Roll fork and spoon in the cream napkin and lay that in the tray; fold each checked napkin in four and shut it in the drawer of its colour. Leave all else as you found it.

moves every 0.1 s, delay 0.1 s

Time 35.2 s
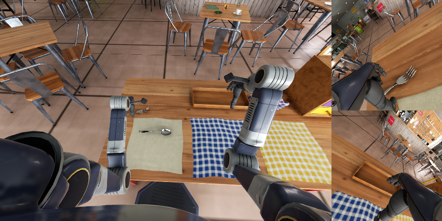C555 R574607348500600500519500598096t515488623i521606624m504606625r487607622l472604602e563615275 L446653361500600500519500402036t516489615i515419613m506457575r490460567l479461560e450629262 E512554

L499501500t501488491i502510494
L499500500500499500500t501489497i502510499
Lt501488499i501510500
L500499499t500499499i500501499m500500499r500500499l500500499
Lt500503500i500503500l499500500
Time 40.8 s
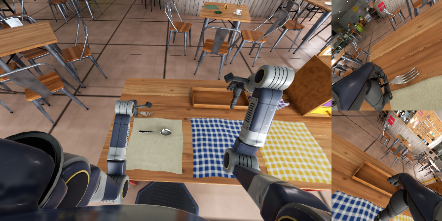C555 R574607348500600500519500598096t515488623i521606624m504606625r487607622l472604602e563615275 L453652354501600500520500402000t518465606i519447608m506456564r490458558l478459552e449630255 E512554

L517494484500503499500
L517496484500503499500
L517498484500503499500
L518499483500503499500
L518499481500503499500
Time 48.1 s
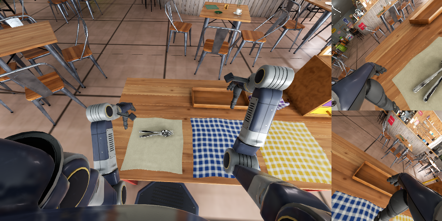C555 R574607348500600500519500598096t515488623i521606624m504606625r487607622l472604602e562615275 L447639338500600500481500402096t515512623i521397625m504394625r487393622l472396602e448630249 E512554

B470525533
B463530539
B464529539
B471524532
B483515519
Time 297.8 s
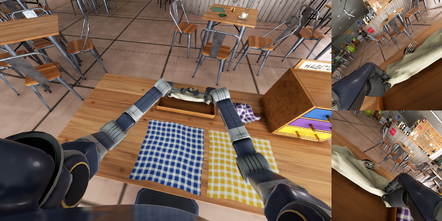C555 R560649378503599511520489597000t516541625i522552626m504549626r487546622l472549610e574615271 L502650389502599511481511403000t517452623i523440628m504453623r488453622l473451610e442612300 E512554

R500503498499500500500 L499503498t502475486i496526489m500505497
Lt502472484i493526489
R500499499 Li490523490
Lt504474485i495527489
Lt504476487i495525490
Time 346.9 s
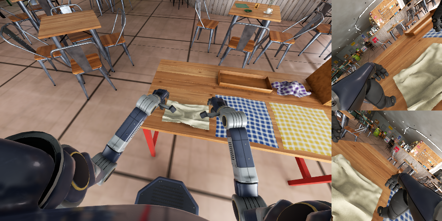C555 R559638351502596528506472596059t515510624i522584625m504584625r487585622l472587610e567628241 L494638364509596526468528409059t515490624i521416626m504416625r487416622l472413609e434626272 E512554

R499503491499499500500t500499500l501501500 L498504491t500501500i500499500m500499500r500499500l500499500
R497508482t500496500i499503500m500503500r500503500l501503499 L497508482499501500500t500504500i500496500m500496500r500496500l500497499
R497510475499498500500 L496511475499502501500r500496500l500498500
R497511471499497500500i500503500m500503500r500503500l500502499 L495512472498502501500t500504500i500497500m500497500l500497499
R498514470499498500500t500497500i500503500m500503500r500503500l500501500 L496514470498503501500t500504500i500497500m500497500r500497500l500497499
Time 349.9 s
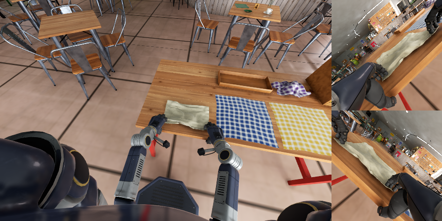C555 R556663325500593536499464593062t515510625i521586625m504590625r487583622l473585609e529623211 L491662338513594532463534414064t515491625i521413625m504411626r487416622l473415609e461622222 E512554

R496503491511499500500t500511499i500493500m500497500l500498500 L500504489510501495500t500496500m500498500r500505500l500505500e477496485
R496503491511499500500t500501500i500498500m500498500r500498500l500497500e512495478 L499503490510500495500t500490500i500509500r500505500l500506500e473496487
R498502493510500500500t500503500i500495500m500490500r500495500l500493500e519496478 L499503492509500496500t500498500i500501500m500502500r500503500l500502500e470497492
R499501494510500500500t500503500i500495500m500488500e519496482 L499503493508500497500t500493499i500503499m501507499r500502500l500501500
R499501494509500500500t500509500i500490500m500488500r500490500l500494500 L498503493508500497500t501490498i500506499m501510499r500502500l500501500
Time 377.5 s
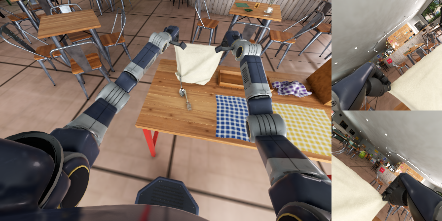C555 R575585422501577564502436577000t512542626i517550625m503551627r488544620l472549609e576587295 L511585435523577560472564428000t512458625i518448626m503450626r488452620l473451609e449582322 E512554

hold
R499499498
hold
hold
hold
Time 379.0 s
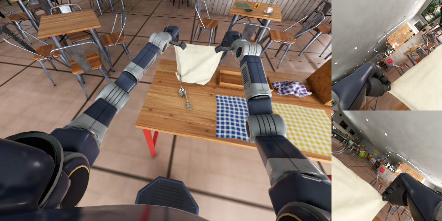C555 R575585422501577564502436577000t512542626i517550625m503551627r488544620l472549609e576587295 L511585435523577560472564428000t512458625i518448626m503450626r488452620l473451609e449582322 E512554

hold
hold
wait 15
R499498498 L499498499
R497493498501500500500 L497493499501500500500
R494486499502500500500 L495486499502500500500
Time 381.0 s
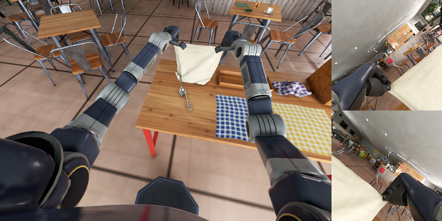C555 R574585422501577564502436577000t512542626i517550625m503551627r488544620l472549609e576587295 L511585435523577560472564428000t512458625i518448626m503450626r488452620l473451609e448581322 E512554

R492480500502500500500e500490504 L493481499502500499500
R491476500502500500500 L491477499502500499500
R491475500503500500500 L490475500502500499500
R490475500503500500500 L491475500502500499500
R491477500502500500500 L492477500502500499500
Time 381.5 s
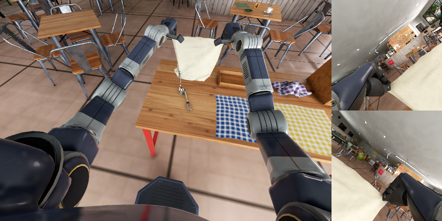C555 R570574423501574567502433574000t512541626i517550625m503551627r488544620l472549609e575583297 L507574436524574562473567431000t512458625i518448626m503450626r488452620l473451609e446578324 E512554

R492478499502500500500 L492479500502500499500
R494484499502500500500 L493484499502500499500
R496489498 L496489498
R498496497 L498495496
R499500494 L499500494
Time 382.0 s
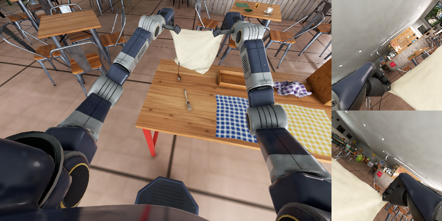C555 R567565424501572569502431572000t512541626i517550625m503551627r488544620l472549609e574580299 L504566436525572564474569433000t512458625i518448626m503450626r488452620l473451609e444576324 E512554

R499504491 L499504491
R498505488499500500500 L498505488499500501500
R497507486 L497507485e491508497
R496508484499500500500 L497507484499500500500
R496510484498500500500 L496509484498500500500
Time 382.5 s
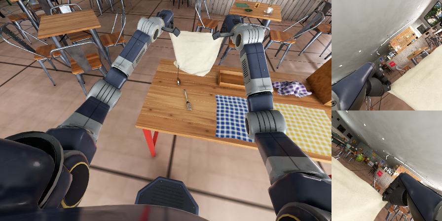C555 R566568418501573569502431573000t512541626i517550625m503551627r488544620l472549609e575587295 L503569431525573564473568432000t512458625i518448626m503450626r488452620l473451609e439581322 E512554

R497510485498500500500 L497509484
R498511485498500500500 L497511484498500501500
R497513483498500500500 L497514483497500501500
R496516482497500500500 L497516482497500501500
R496519481497500500500 L496518481497500502500
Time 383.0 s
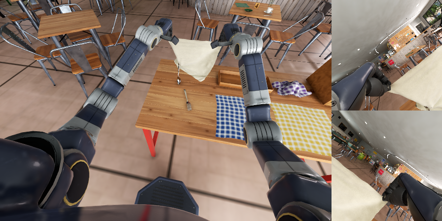C555 R564575410501575566502434575000t512541626i517550625m503551627r488544620l472549609e576595290 L501575423524576561473565429000t512458625i518448626m503450626r488452620l473451609e436589318 E512554

R496520480497500500500 L496519480497500502500
R496521480496500500500 L496520481497500501500
R496519482496499500500 L497519482497501501500
R497517484497499500500 L497518484497500501500
R498514486497500500500 L497515486498500501500
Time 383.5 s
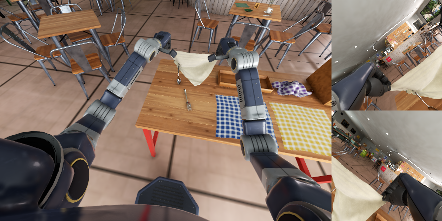C555 R563586400501579561502439579000t512542626i517550625m503551627r488544620l472549609e576604283 L499586413522579557471561426000t512458625i518448626m503450626r488452620l473451609e433598312 E512554

R498511489 L498511489498500501500
R498505494499500500500 L499505494
hold
R500499499
hold
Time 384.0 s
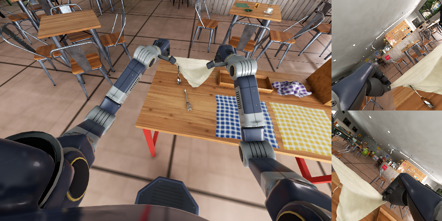C555 R562590397501581559502441581000t512542626i517550625m503551627r488544620l472549609e575607281 L498590410521581555471559425000t512458625i518448626m503450626r488452620l473451609e432600310 E512554

hold
hold
hold
hold
hold
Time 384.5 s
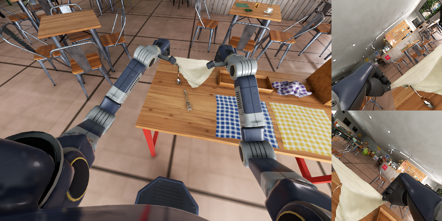C555 R562590397501581559502441581000t512542626i517550625m503551627r488544620l472549609e575607281 L498590410521581555471559425000t512458625i518448626m503450626r488452620l473451609e432600310 E512554

hold
hold
hold
hold
hold
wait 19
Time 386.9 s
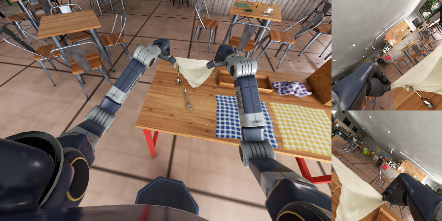C555 R562590397501581559502441581000t512542626i517550625m503551627r488544620l472549609e575607281 L498590410521581555471559425000t512458625i518448626m503450626r488452620l473451609e432600310 E512554

hold
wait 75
R499499492 L499499493
R498500486499500500500 L497499486499500500500
R496499481e503505492 L496500481e493504494
R495499479499500500500 L496500479499500501500e492505493
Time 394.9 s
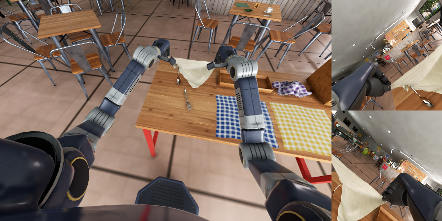C555 R561590393501581558502442581000t512542626i517550625m503551627r488544620l472549609e576609278 L498590406521581554471558424000t512458625i518448626m503450626r488452620l473451609e430602308 E512554

R496500477498500500500 L495500477498500501500
R495501476 L495500476
R495500475498500500500 L495500476498500501500
R495500475 L496500475
R495500476498500500500 L495500476
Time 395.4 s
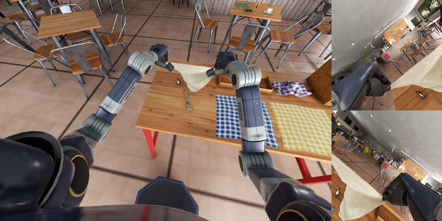C555 R559591381501583556502444583000t512542626i517550625m503551627r488544620l472549609e575614272 L495591394520583552470556423000t512458625i518448626m503450626r488452620l473451609e428607302 E512554

R495501476498500500500 L495501477498500500500
R496503477498500500500 L495503477
R496506478498500500500 L496506477498501501500
R495510478498500500500 L496511477
R494514477498500500500 L495514477498500501500
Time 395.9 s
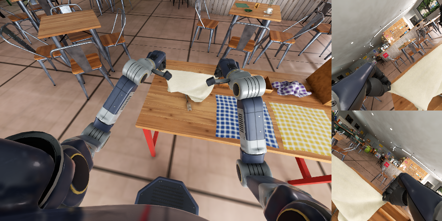C555 R556593369501584554502446584000t512542626i517550625m503551627r488544620l472549609e573619265 L493593381520584550469554421000t512458625i518448626m503450626r488452620l473451609e427613295 E512554

R495517476 L495516476498500501500e498513479
R496518477498500500500 L496518477498500501500
R496517479 L496518479
R496516481 L497517482498500501500
R497514485499500500500 L497514485
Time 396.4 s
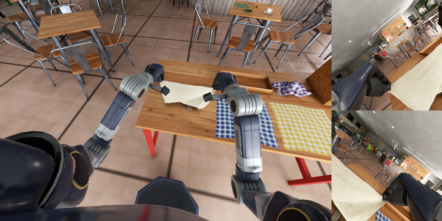C555 R554602357501586551502449586000t512542626i517550625m503551627r488544620l472549609e566626252 L491603370519586548469551420000t512458625i518448626m503450626r488452620l473451609e428621281 E512554

R499511489498500500500 L498510488
R499505493 L499506493
R499502497
hold
hold
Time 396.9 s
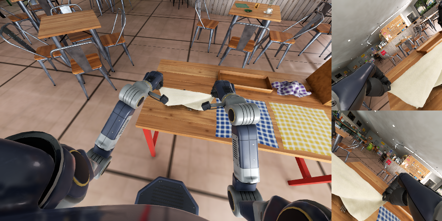C555 R553606353501587550502450587000t512542626i517550625m503551627r488544620l472549609e564627248 L490607366518587547468550419000t512458625i518448626m503450626r488452620l473451609e429624277 E512554

hold
hold
R501499499
R501499500
hold
hold
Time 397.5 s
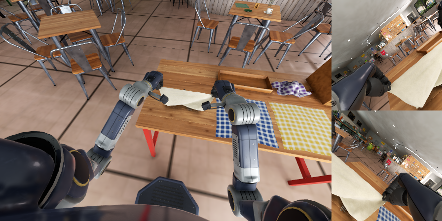C555 R553606353501587550502450587000t512542626i517550625m503551627r488544620l472549609e565627248 L490607366518587547468550419000t512458625i518448626m503450626r488452620l473451609e429623277 E512554

L500499499
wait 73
Le505501499
Le512504496
Le515505495
Le515505495
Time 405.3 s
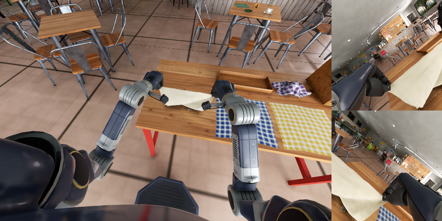C555 R553606353501587550502450587000t512542626i517550625m503551627r488544620l472549609e565627248 L490606366518587547468550419000t512458625i518448626m503450626r488452620l473451609e433625275 E512554

R500500498 L499501498e514505493
R498506492 L498506492e511506485
R496512485 L497512485e510507474
R495517479 L495517479
R495520476 L495520476
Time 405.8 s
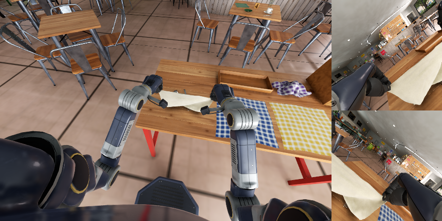C555 R552611348501587550502450587000t512542626i517550625m503551627r488544620l472549609e560629240 L489612361518587547468550419000t512458625i518448626m503450626r488452620l473451609e440629263 E512554

R495523475 L495522475
R494524475 L494523475
R495524475 L494524475
R496524476 L495524475
R496522477 L496522477
